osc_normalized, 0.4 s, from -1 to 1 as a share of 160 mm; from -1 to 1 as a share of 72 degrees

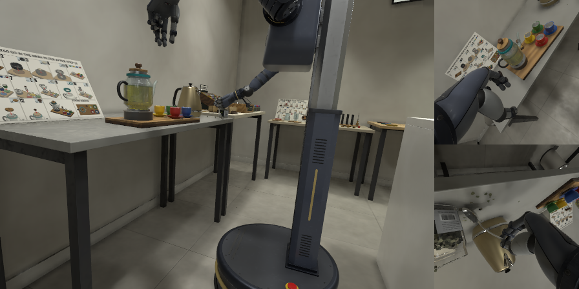R 499 -491 903, 93 -36 -4, 25 72 -65, 0, tips 14 42 125, 23 54 125, 6 54 125, -10 43 56, -22 42 51. L 382 345 1096, 0 0 -100, -86 51 0, 46, tips 15 -16 124, 24 -77 125, 6 -78 126, -10 -40 66, -22 -39 60. Base. Camera -29 1023 931, 31 -93 -19, -94 -33 7

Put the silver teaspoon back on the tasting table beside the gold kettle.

[0.008, 0.032, 0.033, 0.000, 0.000, 0.000, 1.00, 0.000, 0.000, 0.000, 0.000, 0.000, 0.000, 0.000, 0.000, 0.000, 0.000, 0.000, 0.000, 0.000, 0.000, 0.000, 0.000, 0.000, 0.000, 0.000, 0.000, 0.000, 0.04, 0.000, 0.000, 0.000, 0.000, 0.000, 0.000, 0.000, 0.000, 0.000, 0.000, 0.000, 0.000, 0.000, 0.000, 0.000, 0.000, 0.000, 0.000]
